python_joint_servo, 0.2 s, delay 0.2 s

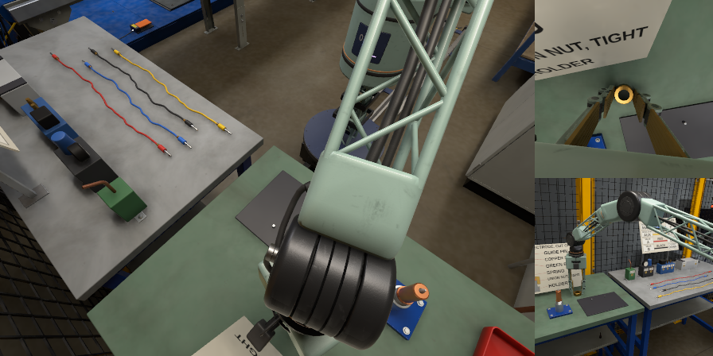R joints -18 70 52 0 58 -142, 1023 332 24, 0 0 -100, -33 -94 0, 47. Torso joints 222. Camera 1090 322 588, -40 -34 -85, -66 75 0
arm.servo_j([-0.323, 1.223, 0.905, 0.000, 1.017, -2.482])
arm.gripper.move(0.047)
torso.move(0.222)

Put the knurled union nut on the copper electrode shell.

arm.servo_j([-0.328, 1.196, 0.920, 0.000, 1.029, -2.485])
arm.gripper.move(0.038)
